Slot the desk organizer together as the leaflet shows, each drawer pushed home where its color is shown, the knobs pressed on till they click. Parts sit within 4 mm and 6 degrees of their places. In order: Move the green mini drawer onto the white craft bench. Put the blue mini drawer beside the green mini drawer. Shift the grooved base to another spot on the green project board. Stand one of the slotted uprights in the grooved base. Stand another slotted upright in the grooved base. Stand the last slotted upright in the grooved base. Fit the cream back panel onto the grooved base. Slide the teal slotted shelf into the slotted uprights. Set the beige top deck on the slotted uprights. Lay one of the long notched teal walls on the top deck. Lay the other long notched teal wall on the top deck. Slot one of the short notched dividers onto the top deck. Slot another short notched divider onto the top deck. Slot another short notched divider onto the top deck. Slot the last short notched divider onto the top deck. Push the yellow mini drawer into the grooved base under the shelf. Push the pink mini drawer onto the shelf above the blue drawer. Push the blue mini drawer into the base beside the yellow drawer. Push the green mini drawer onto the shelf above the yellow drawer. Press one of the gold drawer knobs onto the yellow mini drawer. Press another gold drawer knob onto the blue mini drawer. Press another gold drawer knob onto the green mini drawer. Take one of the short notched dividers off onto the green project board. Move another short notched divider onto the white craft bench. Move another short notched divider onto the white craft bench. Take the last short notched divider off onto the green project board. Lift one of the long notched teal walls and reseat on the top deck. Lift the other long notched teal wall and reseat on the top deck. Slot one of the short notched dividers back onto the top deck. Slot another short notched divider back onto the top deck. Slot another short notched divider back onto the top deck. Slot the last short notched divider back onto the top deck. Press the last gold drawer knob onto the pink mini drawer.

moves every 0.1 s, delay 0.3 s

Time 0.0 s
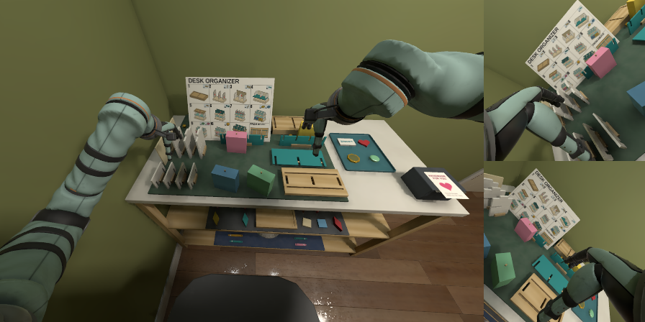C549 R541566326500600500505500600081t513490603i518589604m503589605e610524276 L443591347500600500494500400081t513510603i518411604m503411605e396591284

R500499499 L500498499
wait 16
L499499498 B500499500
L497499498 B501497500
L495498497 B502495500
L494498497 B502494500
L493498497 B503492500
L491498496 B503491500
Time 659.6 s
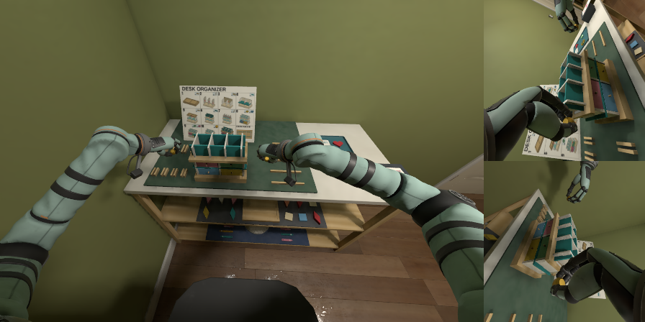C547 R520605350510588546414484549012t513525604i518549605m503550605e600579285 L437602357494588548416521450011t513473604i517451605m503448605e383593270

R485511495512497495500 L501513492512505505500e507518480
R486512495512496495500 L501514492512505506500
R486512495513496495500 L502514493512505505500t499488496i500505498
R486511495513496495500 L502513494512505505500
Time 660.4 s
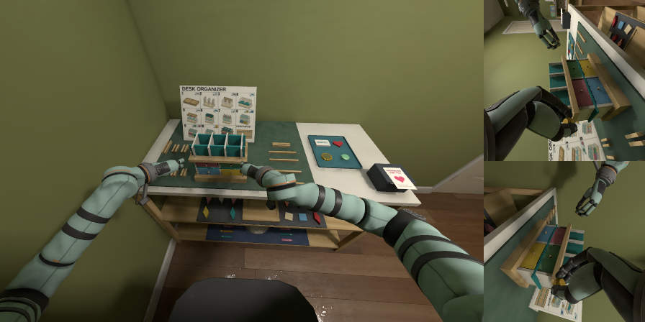C547 R506616348516563576407484533012t513525604i519548605m503550605e591595282 L438614352491563577406521472010t513473604i518452605m503448605e386607252

R488515497512496496500 L507516497513505505500
R489516498512496495500 L510517497513505505500
R490517498512497495500 L512517497512505505500t500486495i500505498
R490517498512496495500 L512517498512505506500
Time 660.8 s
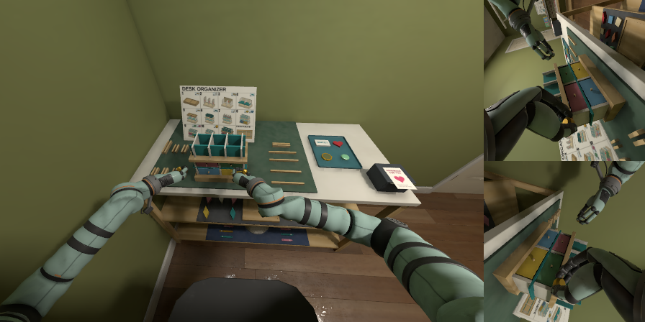C547 R500621347515547587404486524011t513525604i519548605m503550605e585601280 L439621351493547588403518483010t513473604i518452604m504448605e387609245

R490516498512496495500 L512517498512505506500t500485495i500506498
R490517498512496495500e489508495 L512517498512505505500m500509496
R490517499512496495500e488507497 L511517498511505505500t500484495
R492515501511497496500 L510515498510505505500i499505498
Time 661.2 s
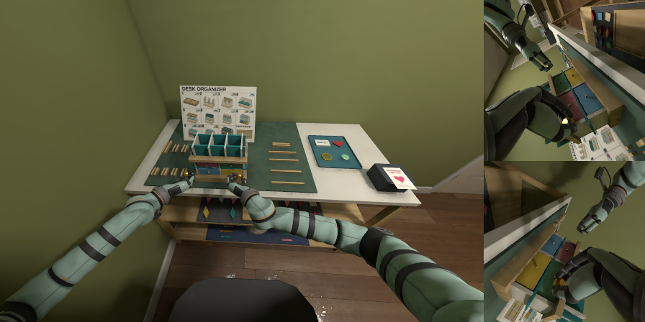C547 R495629347513529595402490517011t513525604i519547605m503550605e580607276 L444629350497528596401512493010t513473604i518453604m504448605e385607245

R493514503509497496500 L510512498510505504500t501483494i499505498m500510496e500495516
R493511507507497496500 L508510499508504504500e502497514
R494509509506498497500 L507510500506503503500i499506498m501511495e504500511
R496508511505498498500 L506508500504502502500e505502508
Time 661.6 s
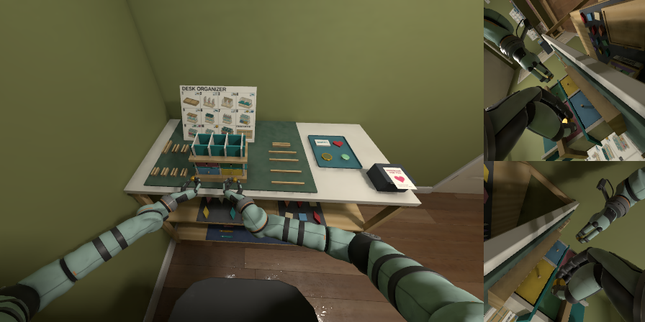C547 R490636348510512599401495511011t513525604i519547605m503550605e575611274 L449636350503512599400505502009t513472604i518454604m504448605e384605251

R497506512504499499500 L506505500503502502500e505502506
R498504511503499499500t502514496m501494498 L505504499503501501500e505502505
R499503508t502513496 L504503499502500501500
R499501506 L503502500501501501500t500489496i500501499m500509496
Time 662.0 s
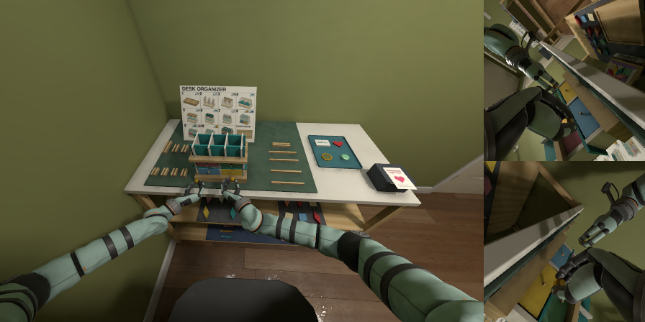C547 R488641353507503600400499507011t513525604i519547605m503550605e569611276 L452640350507503600400501507008t513472604i518454604m504448605e386605255

R499500503501500500500 L502500500
R500499501
hold
hold
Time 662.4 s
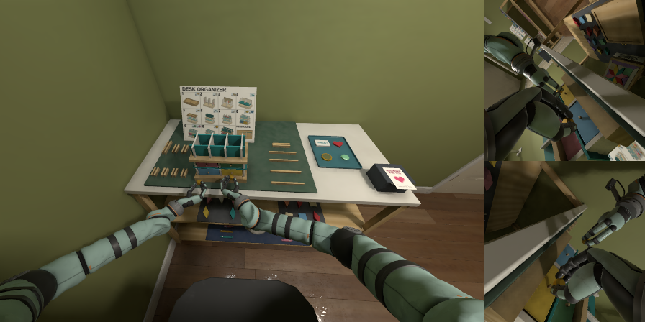C547 R487642357506501600400500506011t513525604i519547605m503550605e565610278 L453642350508500600400500508009t513472604i518453604m504448605e387605257

hold
hold
R501500501500499500500 Lt500487496i499504499m501510495
R500500502500498500500
R500500502 Lm500511495
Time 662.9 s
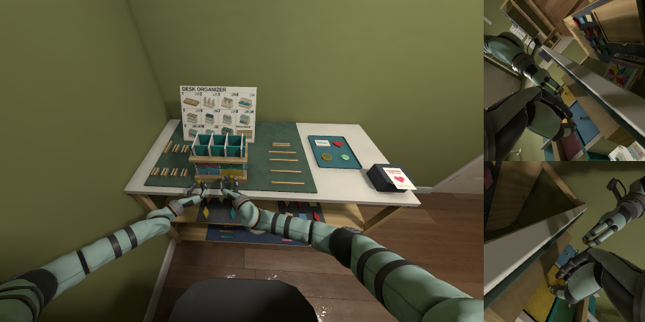C547 R487642357506500600400500506011t514525604i519547605m503550605e565610278 L453642350508500600400500508009t513472604i518453604m503448605e387605257

R501500502500499500500 L501499499501500500500t500485495
R501499501
L501498499t500486495
hold
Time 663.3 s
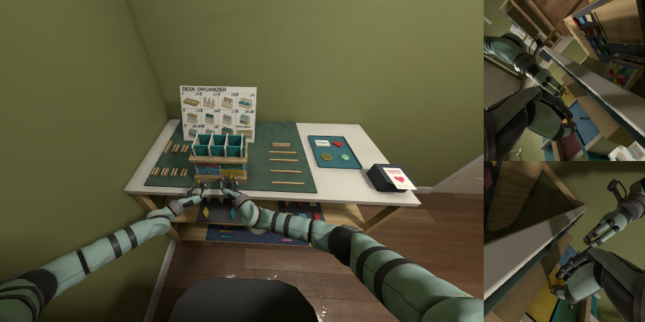C547 R486643358504500600400500504011t514525604i519547605m503550605e564609279 L453642350508500600400500508009t513472604i517453604m503448605e387605257

hold
Lt500485494i500505498m502511495
R501498500
Lt499484494
R500498501
